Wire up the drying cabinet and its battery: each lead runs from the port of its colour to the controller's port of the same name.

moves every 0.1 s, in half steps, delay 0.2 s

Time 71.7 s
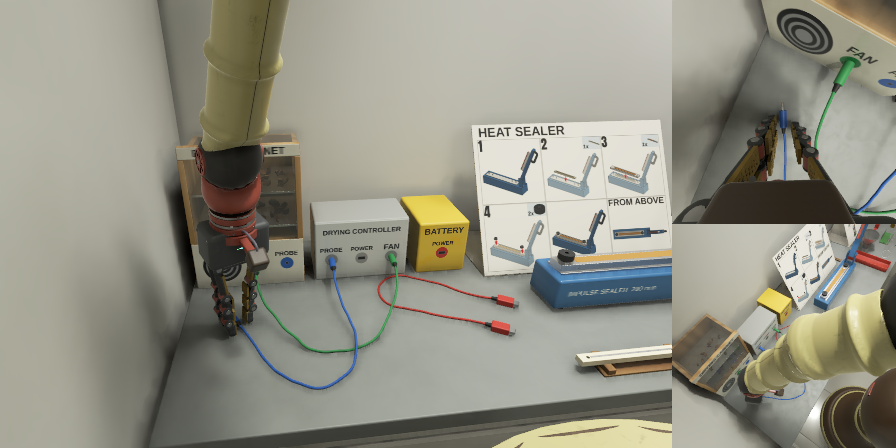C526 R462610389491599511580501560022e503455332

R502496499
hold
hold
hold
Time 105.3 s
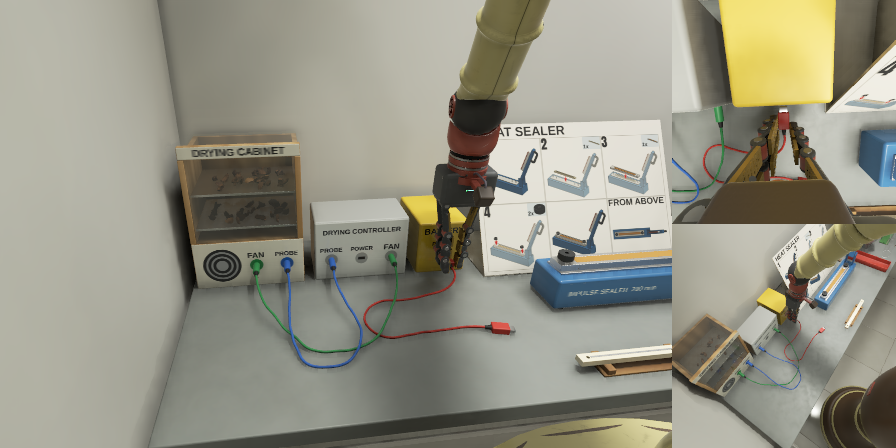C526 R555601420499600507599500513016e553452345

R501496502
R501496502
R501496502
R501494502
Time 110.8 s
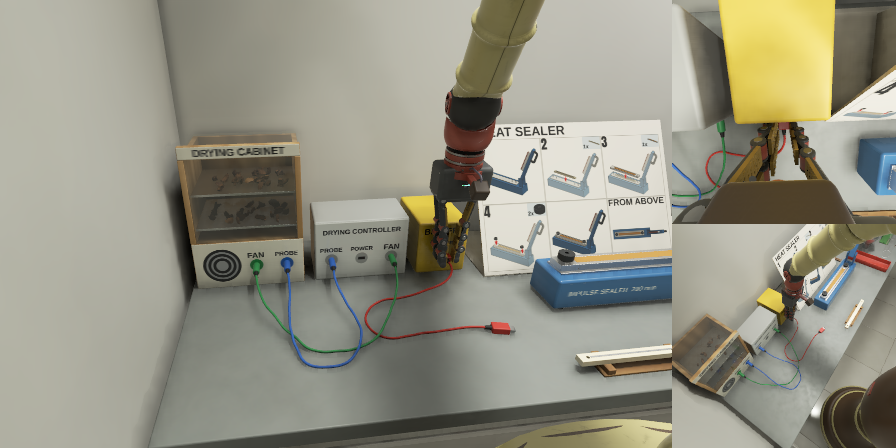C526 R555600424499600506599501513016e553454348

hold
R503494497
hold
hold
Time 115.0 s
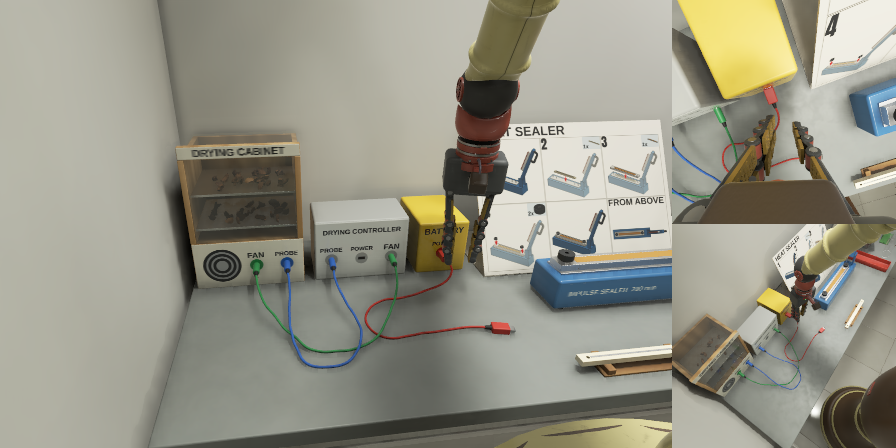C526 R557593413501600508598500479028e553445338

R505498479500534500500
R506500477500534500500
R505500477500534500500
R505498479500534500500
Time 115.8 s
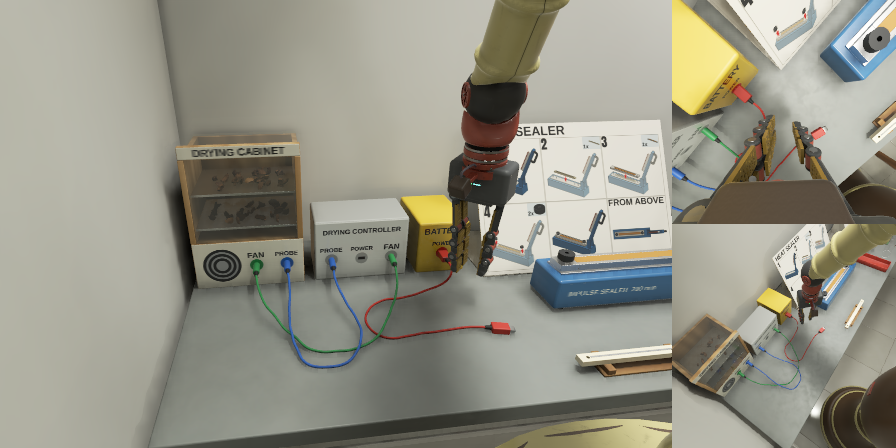C526 R560593404505600506575500434028e553442334

R507498481500536500500
R507498479500536500500
R507500479500534500500
R506500477500534500500
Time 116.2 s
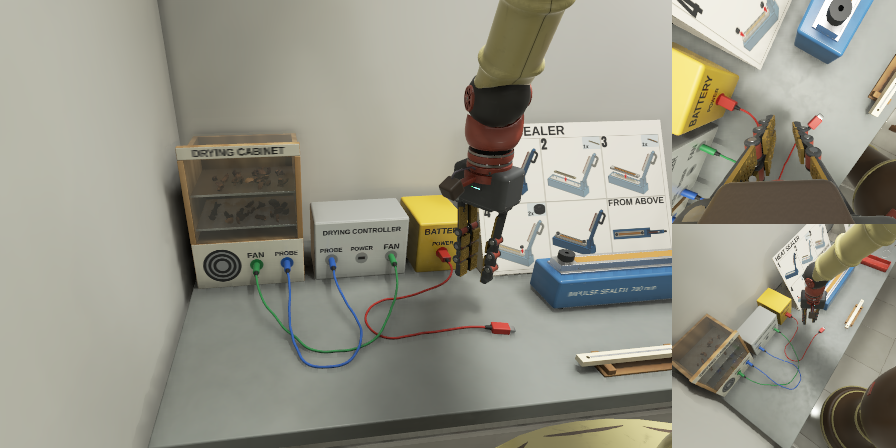C526 R561594400506600505558500419028e553442333

R507500479500534500500
R507498477500534500500
R507500477500532500500
R508502475500532500500
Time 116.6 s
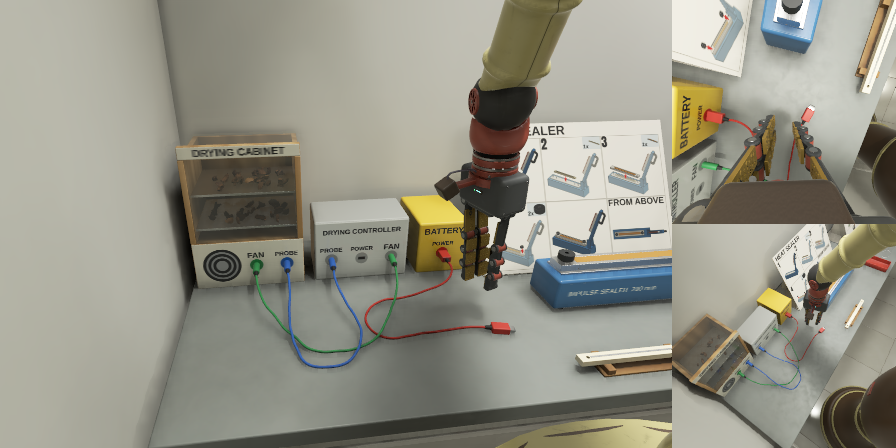C526 R562594396507600503537500407028e554441332

R508506473500530500500
R507506471500528500500
R506508473500526500500
R506510475500526500500
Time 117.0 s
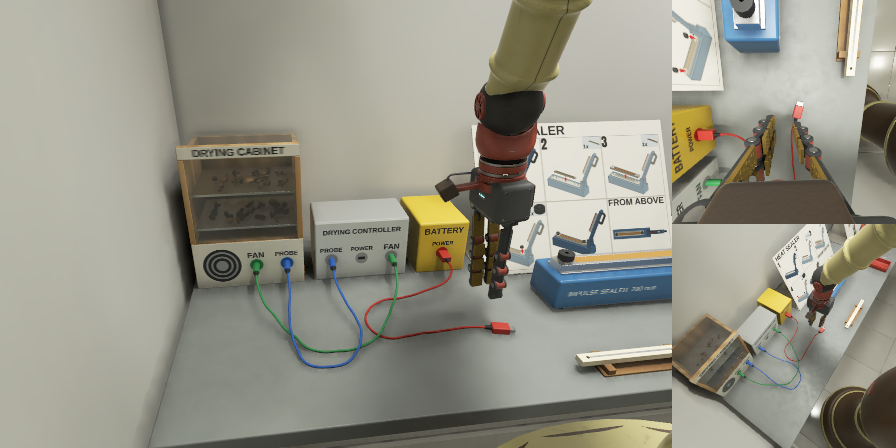C526 R563595392507600502515501401028e555441331

R505512479500524500500
R504514482500522500500
R503516488500518500500
R501518494500514500500
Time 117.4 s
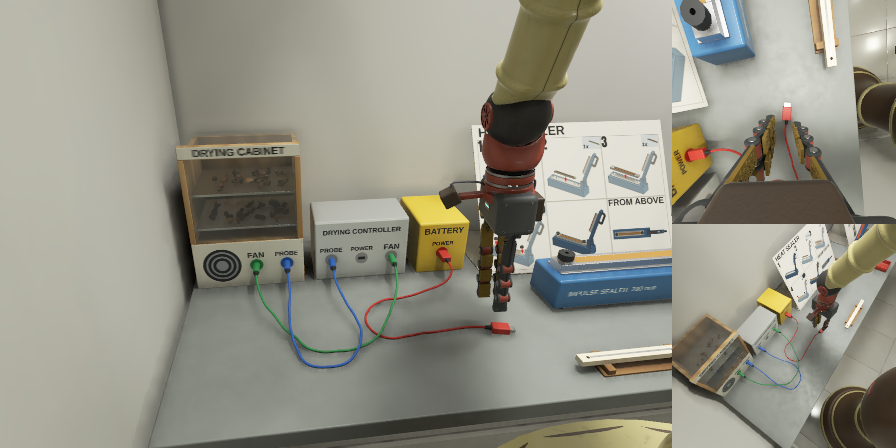C526 R564598387507600500496501400028e555441330

R499520498500510500500
R499520498
R499514498
hold
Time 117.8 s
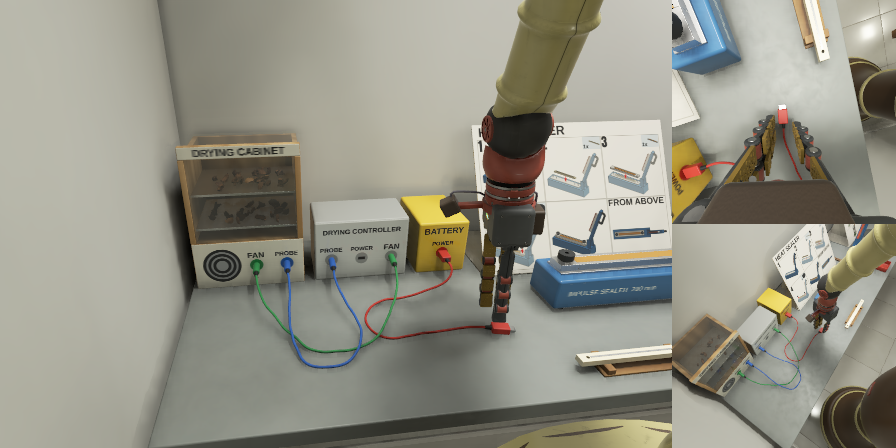C526 R564602386507600499486500401028e556444332

hold
hold
hold
hold
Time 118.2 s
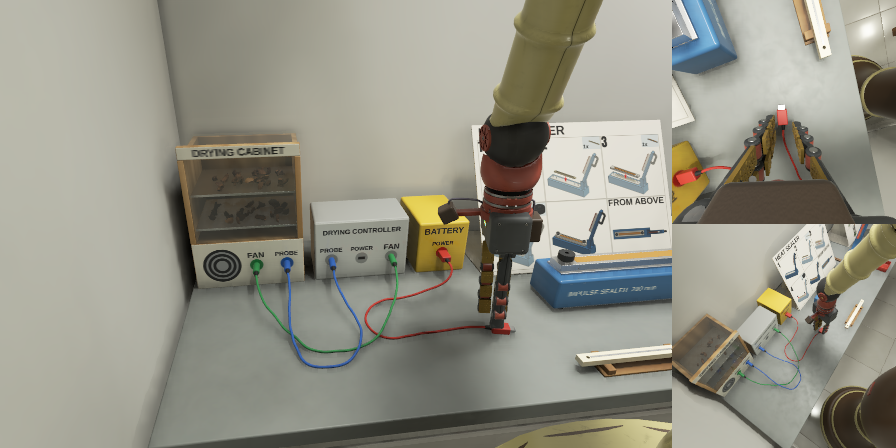C526 R564604386507600499485500401028e556445333

R502498499
R502500499
R502502499
R502502499500498500500
R502504500
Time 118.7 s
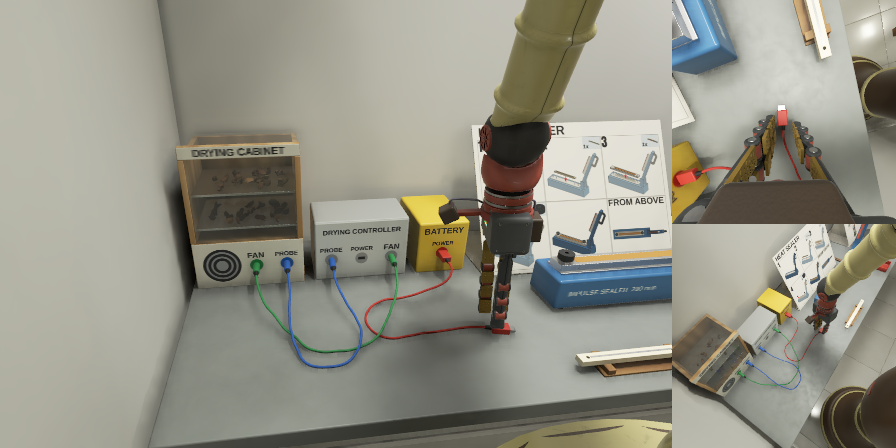C526 R564605386507600499485500401028e556446334

R500504500500496500500
R500506498
R501504496502496500500
R503504497
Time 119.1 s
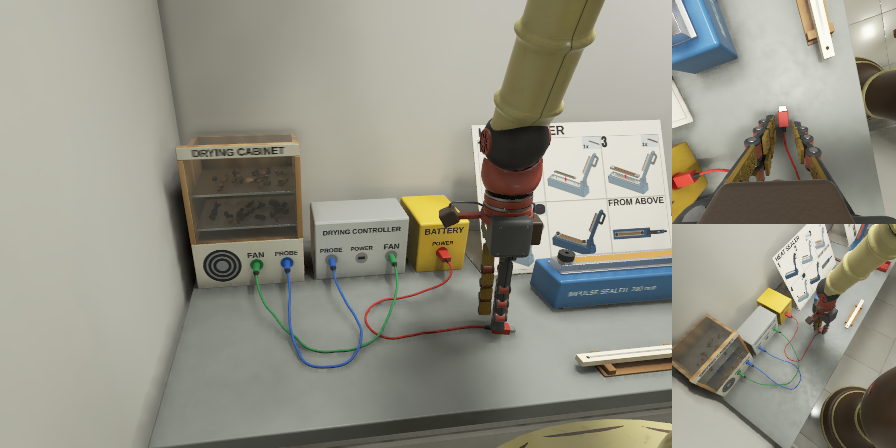C526 R565606386507600499487500401028e556446334

R500504498500498500500
R500506500
R499508498
R500506498
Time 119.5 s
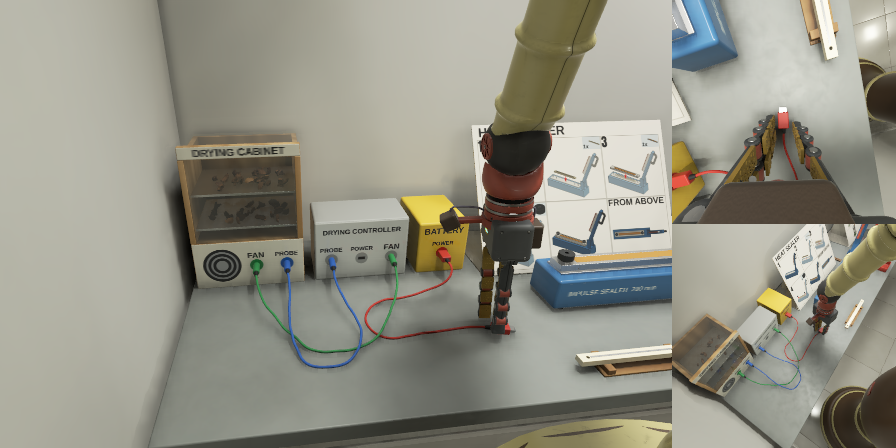C526 R565607386507600500489501401028e556447335

R500504498
R500504498
R500504498
R500504498
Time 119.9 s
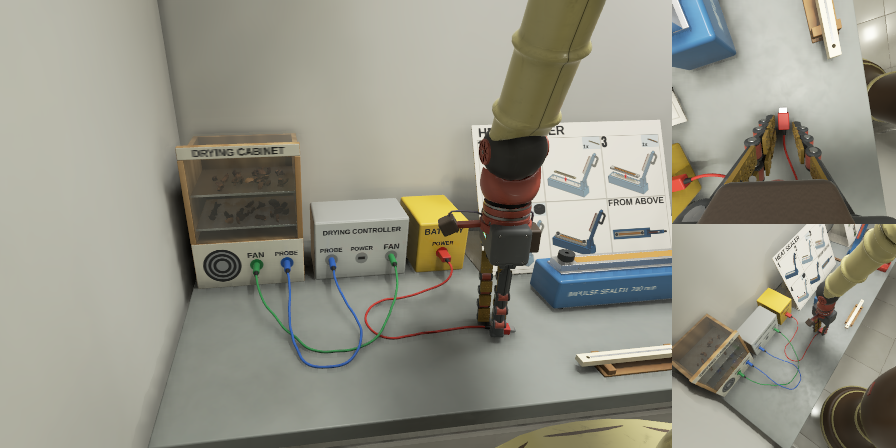C526 R565609386507600500489500401028e556449336

R500502498
R500496498
hold
hold
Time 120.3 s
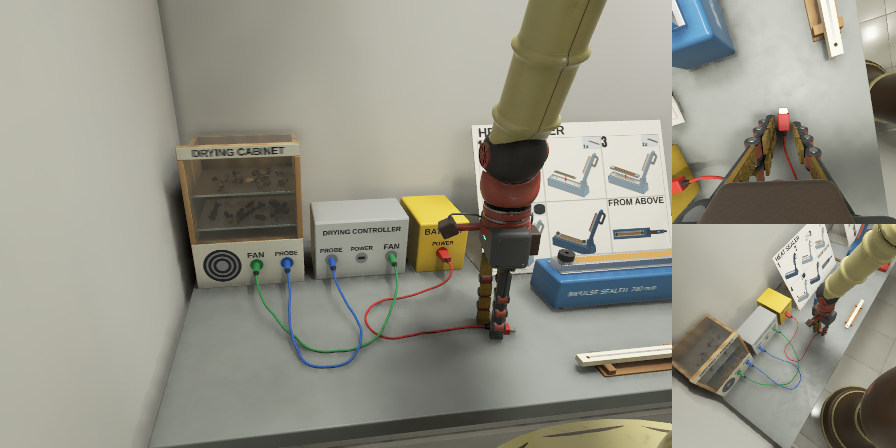C526 R565610386507600500489501401028e556449337

hold
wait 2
R499498498500500500472
R497496497
hold
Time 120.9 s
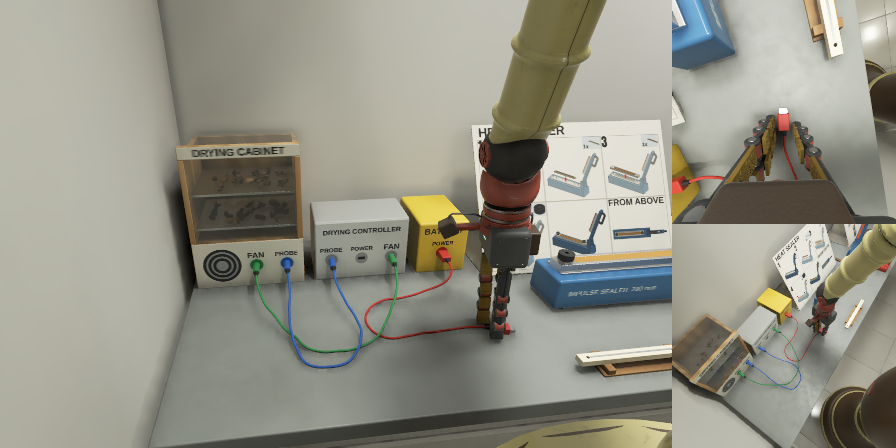C526 R565610386507600500489500401028e556449337

hold
R499498498
hold
hold
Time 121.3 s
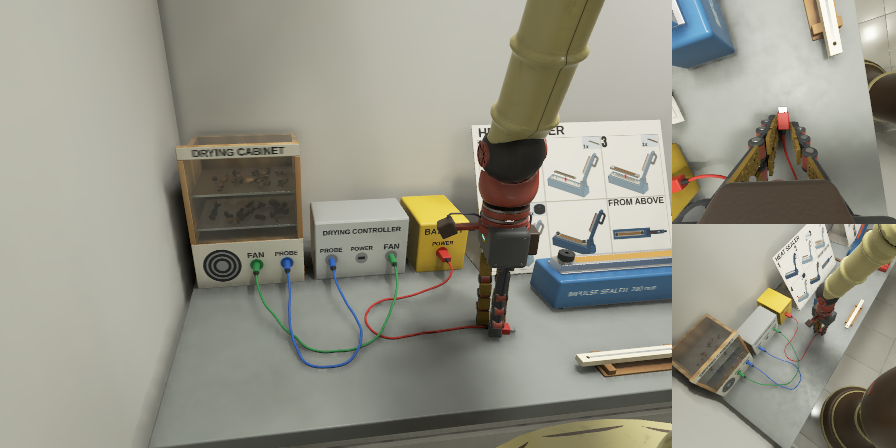C526 R564610386507600499489500401018e556449336

hold
hold
hold
hold
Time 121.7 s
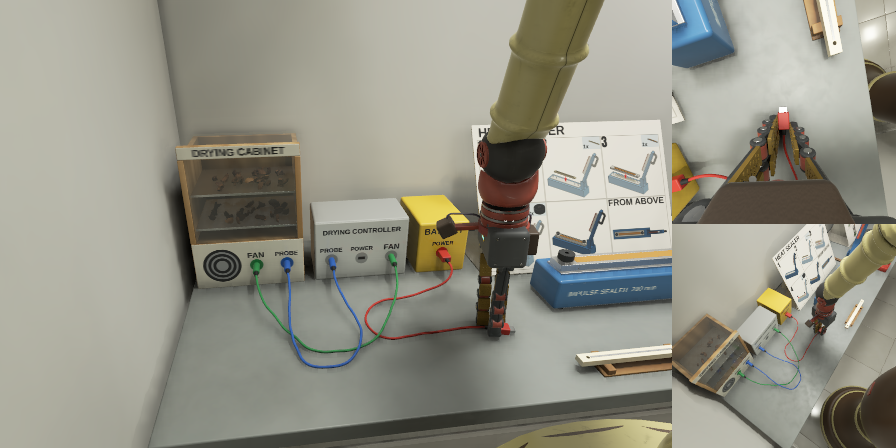C526 R564610386507600499489500401017e556449336

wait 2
R507486497502498500500
R514472495502496500500
R518460492500494500500
R519460490498494500500
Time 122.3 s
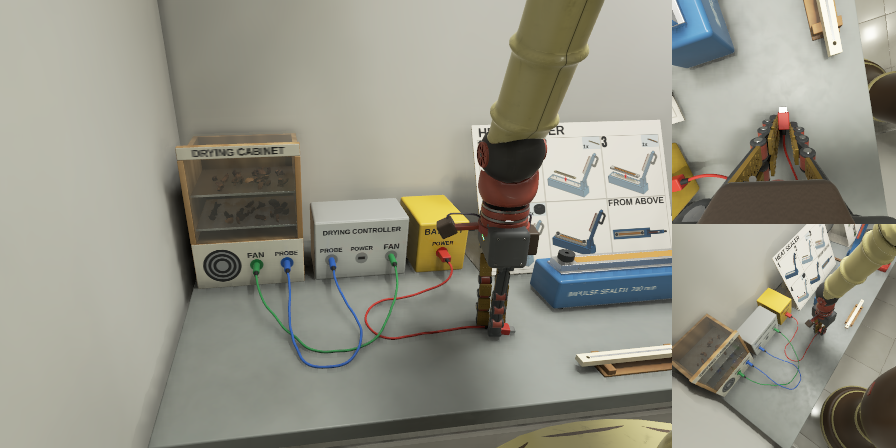C526 R565609386507600500489500401016e556449336

R522456493500492500500
R523456491500492500500
R523452489500492500500
R523452489498492500500
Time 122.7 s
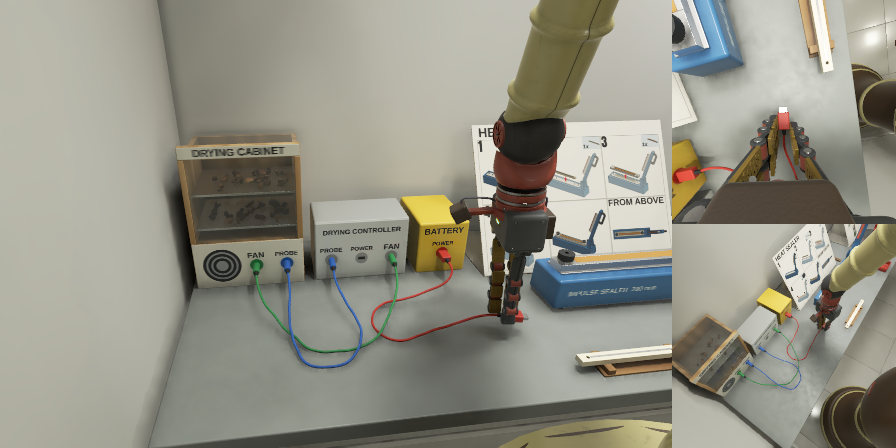C526 R569602385507600500494501400016e558443331

R521452491498490500500
R517454490498490500500
R511456490500486500500
R503458486500480500500
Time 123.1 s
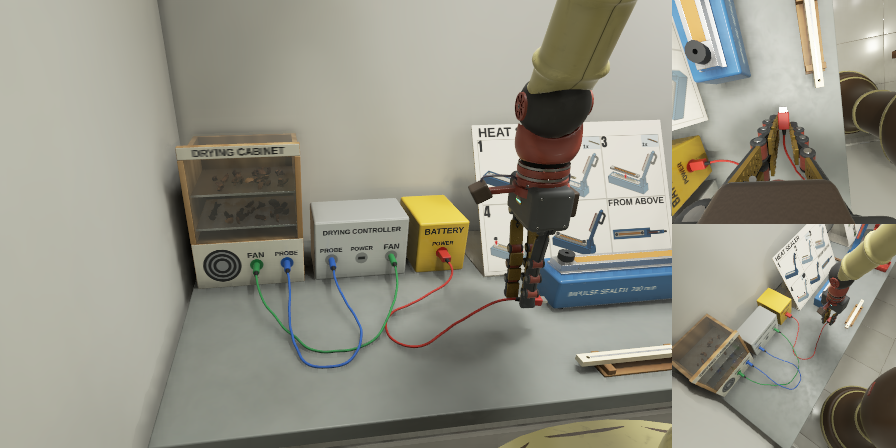C526 R573593383507600501500501400016e560437325

R499458487500474500500
R497458485500472500500
R499458485500470500500
R500458484500468500500
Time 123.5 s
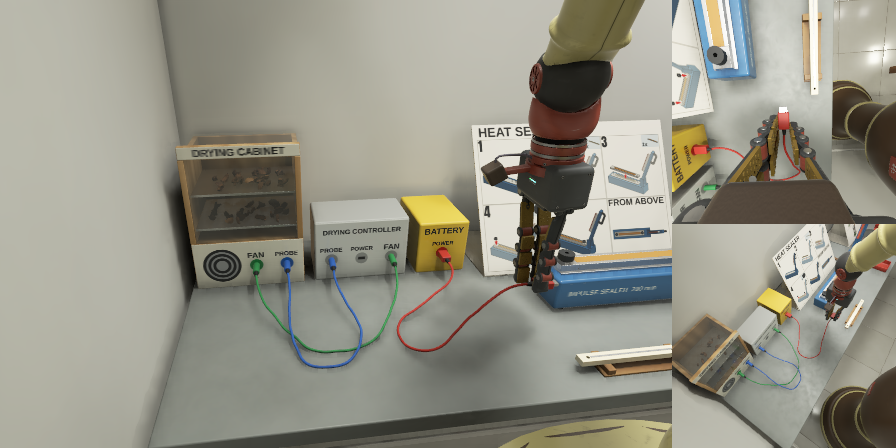C526 R574583381507600502516501401016e559430316

R498460481498468500500
R498460481498468500500
R498462483500466500500
R498464483500466500500
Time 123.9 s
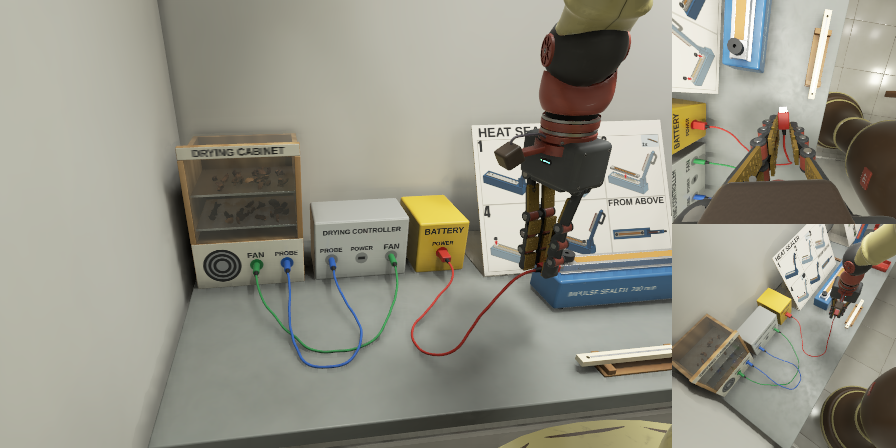C526 R574576378506600503535501406016e558426310

R498468481500464500500
R498470481500464500500
R498472481500464500500
R500478484500464500500
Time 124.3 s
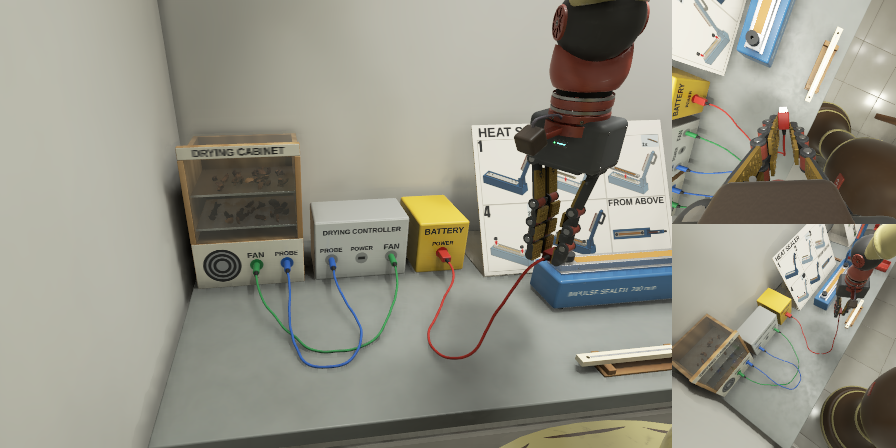C526 R574570375506600505557501418016e557422303

R499484485500464500500
R495492486498464500500
R484498488498462500500
R469502491500462500500
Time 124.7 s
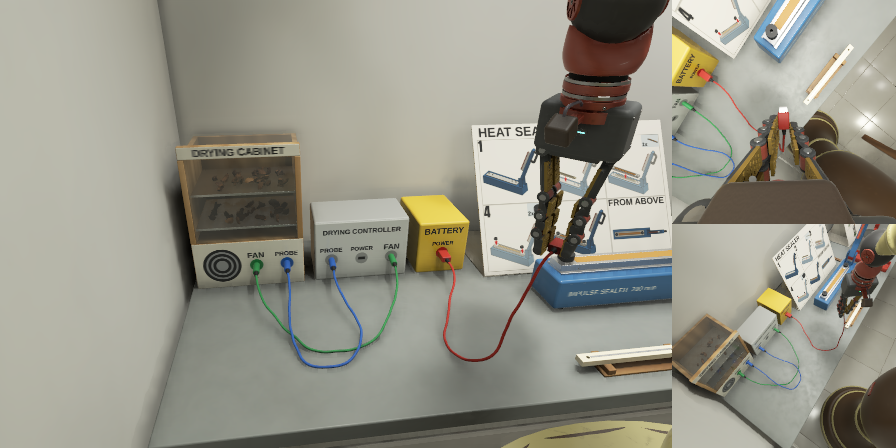C526 R574565371504600507576501435016e557420297

R453506491502462500500
R438508492502464500500
R428512491500464500500
R425514495500462502500
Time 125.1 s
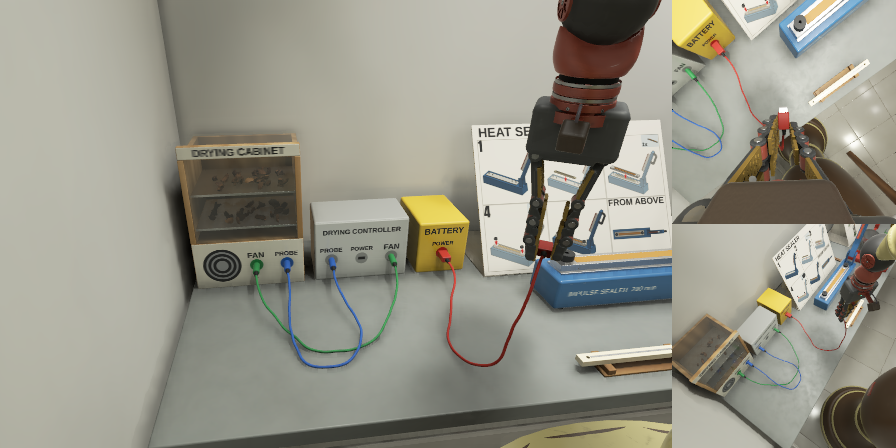C526 R568566370503600507590501457016e555419296

R423516496500462502500
R424518501500464502500
R430520502500468502500
R437522506501472502500
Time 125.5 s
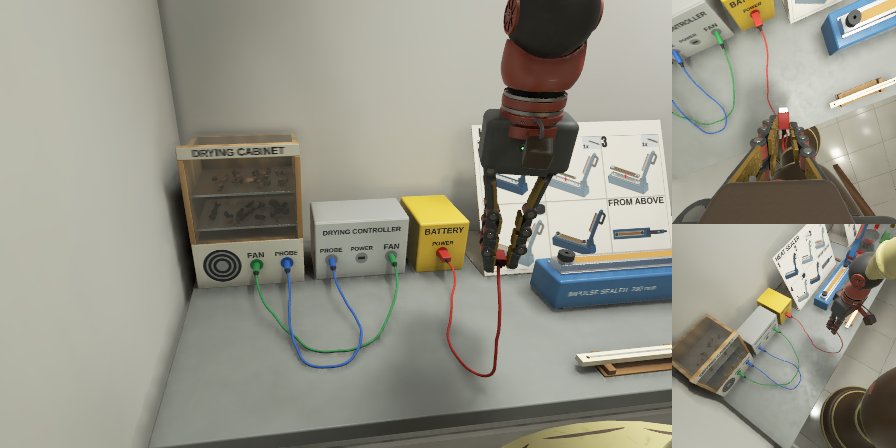C526 R553569369501600508598500482016e551420297

R443526513501480502500
R447530523500488502500
R449532533500494502500
R452536540501494502500
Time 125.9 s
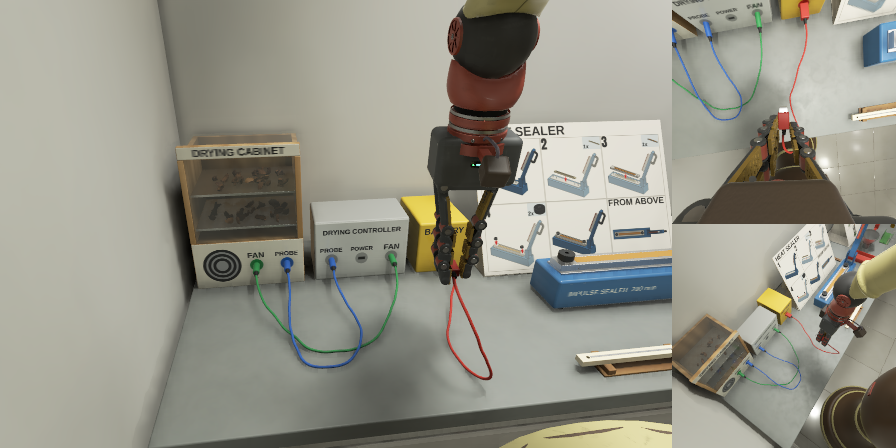C526 R540574371500600508600500502016e546423302

R454538547501494502500
R456538549501494502500
R461536552501494502500
R467536554501494502500
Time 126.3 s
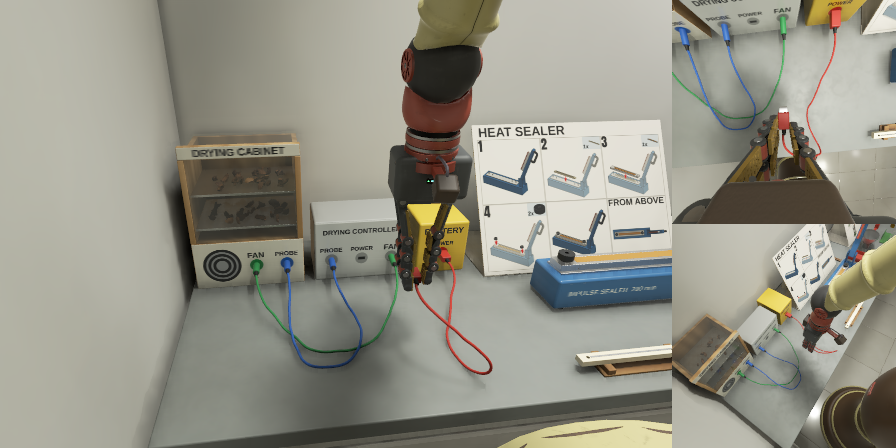C526 R529582379499600507600500507016e541429313

R474530551501494502500
R476526548
R481520545502498500500
R486518544
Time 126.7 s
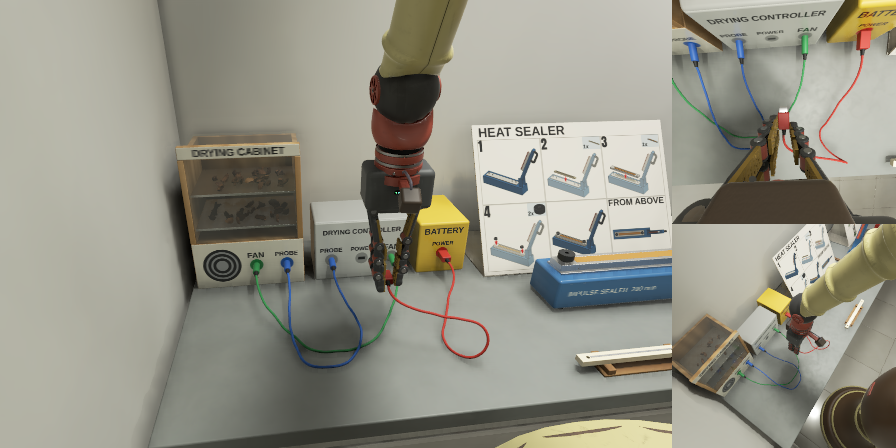C526 R522590390498600507599501512016e536436325

R489514547
R491514547
R491514545
R495514540
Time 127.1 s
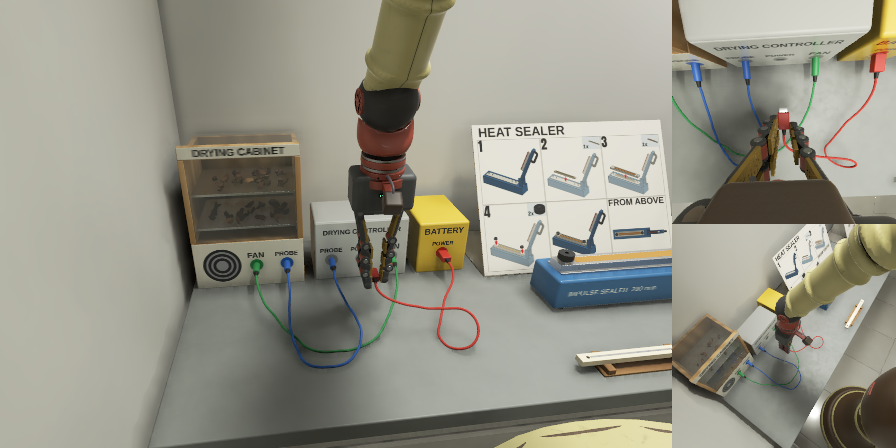C526 R518595400499600507599501513016e534442332

R495512538
R498508536
R498508534
R499506529
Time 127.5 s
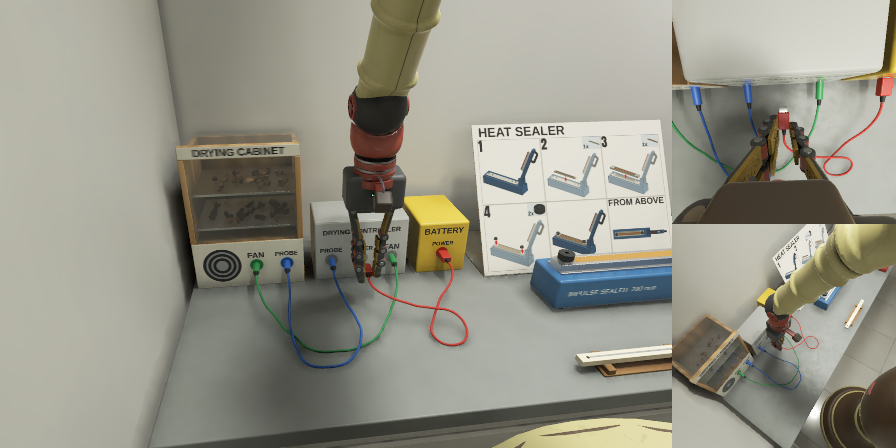C526 R516599410498600507599501513016e532449340

R500502516
hold
hold
R503496497
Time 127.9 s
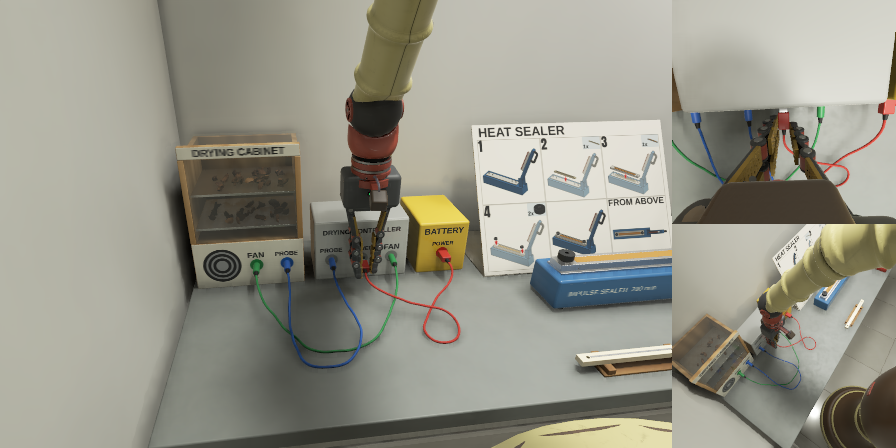C526 R515600415498600507599501513016e532452342

hold
hold
hold
R504496499
